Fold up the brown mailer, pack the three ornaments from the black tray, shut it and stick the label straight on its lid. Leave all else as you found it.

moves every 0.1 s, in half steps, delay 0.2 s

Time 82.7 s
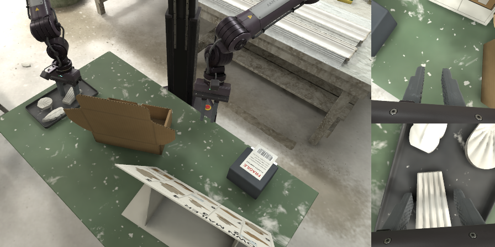C554 R389715442495598483405500530058e372604513 L524682388490590457403500522024e595596451

hold
hold
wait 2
R502470501
R507440499
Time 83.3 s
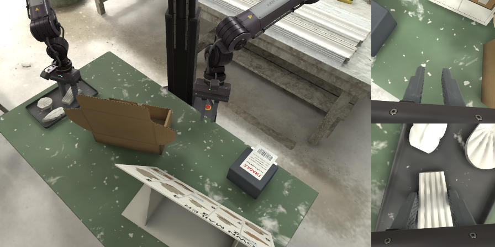C554 R389715442495598483405500530043e372604513 L524682388490590457403500522024e595596451

R524424490
R545422481
R565432465500498500500
R579448455e521494436
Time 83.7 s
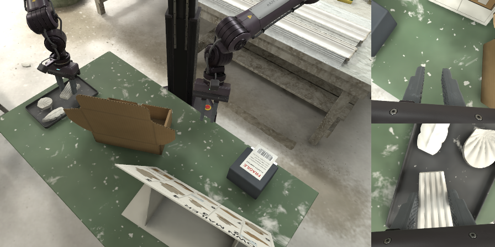C554 R392704441495598482405500530043e370600515 L524681389490590457403500522024e595596451

R586460451500496500500
R589464450
R590474451500498500500
R592486452500498500500
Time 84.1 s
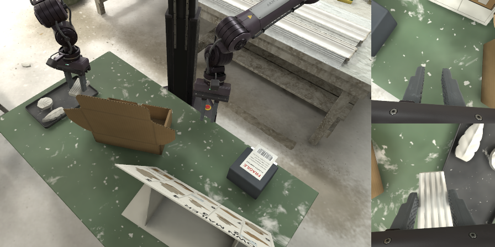C554 R405693433495598482404500529043e374599504 L524682388490590457403500522024e595596451

R593492451499496502500
R590496451499496502500e569508424
R592496452e573504428
R592498452500498500500e578506436
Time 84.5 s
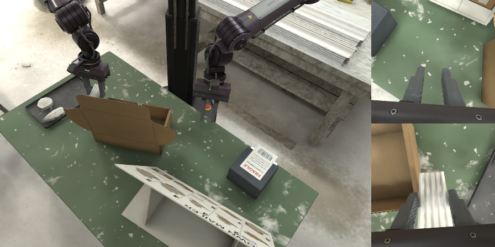C554 R428688420495598482404500527043e385602488 L524682388490590457403500522024e595596451

R592500452500496500500e584506441
R589498453498496499500e588504448
R580498457e586502456
R567496466498498499500
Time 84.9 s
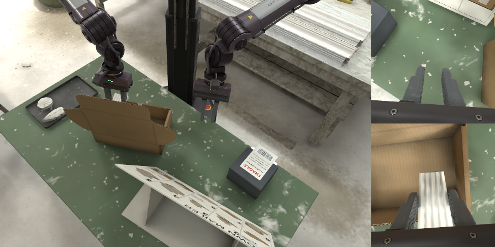C554 R448689409495598483403499524043e402603473 L524682388490590457403500522024e595596451

R536496483
hold
R496498503
hold
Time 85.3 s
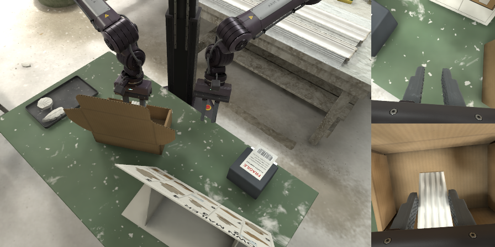C554 R463688401495598482403500523043e416603466 L524682388490590457403499522024e595596451

R500504504
R500532504
R500562504
R498580504
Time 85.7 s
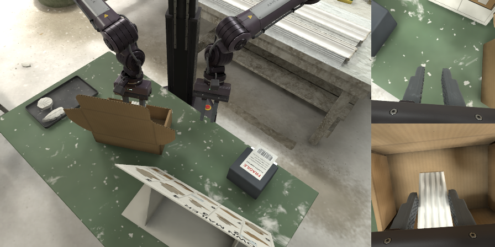C554 R463689401496598482403500523043e416603466 L524682388490590457403500523024e595596451

R496584503
R498572504
R498554504
R500534504
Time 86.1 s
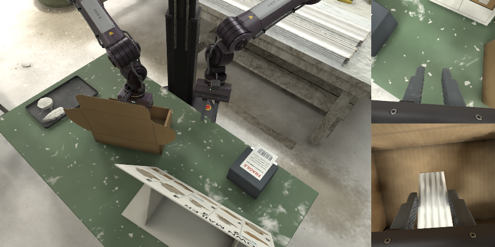C554 R463706401496598482403500523043e421611467 L524682388490590457403500522024e595596451

R498518504500500500514
R498506504500500500511
R499500502
Re509494496
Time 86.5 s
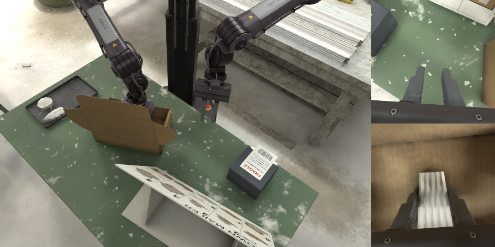C554 R463715401496598482403500523043e424615468 L524682388490590457403500522024e595596451

hold
hold
hold
hold
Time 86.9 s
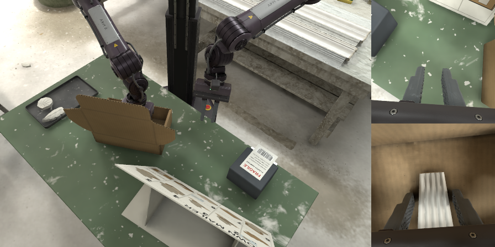C554 R463715401496598482403500523054e425614468 L524682388490590457403500522024e595596451

hold
hold
hold
R497498505
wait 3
R498466504
R498432504
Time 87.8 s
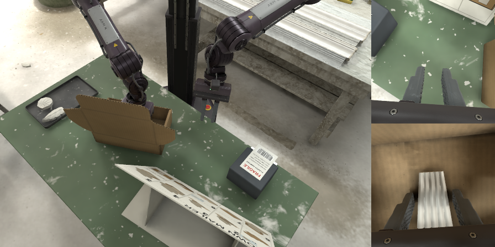C554 R463715401496598482403500523054e424614468 L524682388490590457403500522024e595596451

R495410504
R489404508500496500505
R465416515500484500500e451456503
R440440522500472500509
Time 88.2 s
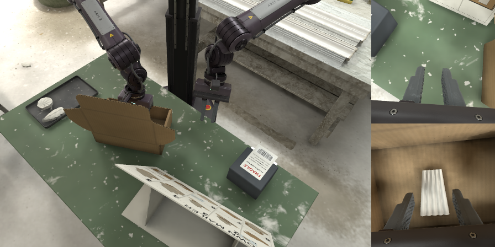C554 R462703401496598482403500523054e419610467 L524682388490590457403500523024e595596451

R422468526500466500500
R417488527501464498514
R417498530503464499500
R420500529500464500500
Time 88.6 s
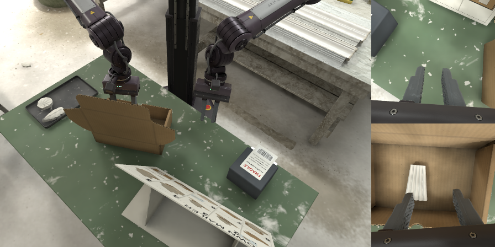C554 R453689404498598481400500508055e403602472 L524682388490590457403499522024e595596451

R420502529500462500500e444482545
R419504531500462500503e452482542
R420506529500464500500e459486541
R420508529500464500500
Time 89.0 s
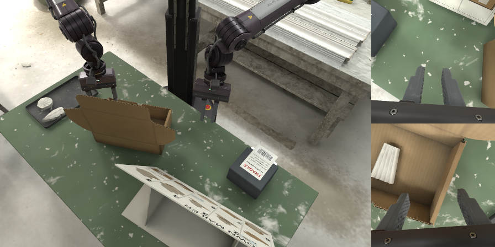C554 R433689411505598482403500476068e389599482 L524682388490590457403500522024e595596451

R422508530500462500500
R422508530500462500500
R420508529499464502500
R419508531499464502500
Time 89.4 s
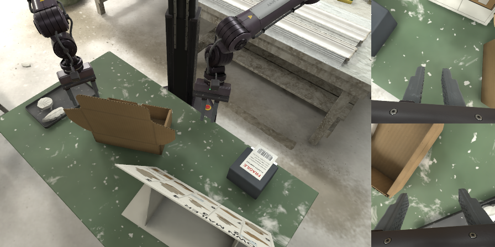C554 R415691418510598484414500449071e380596493 L524682388490590457403500522024e595596451

R419508531500462500500
R419508531500462500500
R422508530500464500500e494488511
R424508531500464500500
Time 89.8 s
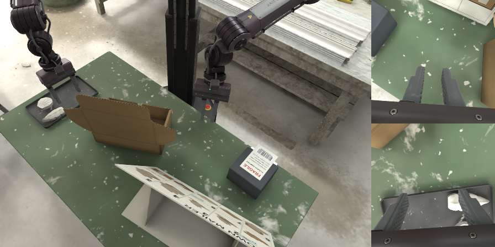C554 R397693424514598487432500427071e375594500 L524682388490590457403500522024e595596451

R420508529499462502500
R422508530499464502500
R426508530500466500500
R435506528502468501500
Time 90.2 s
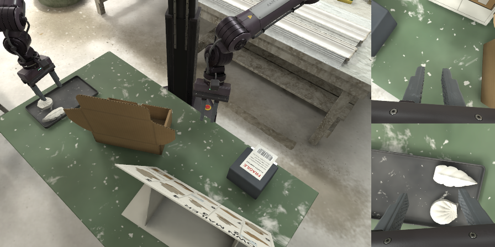C554 R379696431517598491455500410071e373592503 L524682388490590457403500522024e595596451

R462502516499480502500
R490500506499494502500
hold
R504498502
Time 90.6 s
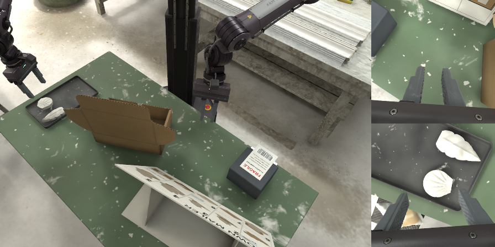C554 R365697435518598495476500403071e374592502 L523682388490590457403500522024e595596451

R504500502500504500500
R504514497500514500500
R506528494500526500500
R507538492500532500500
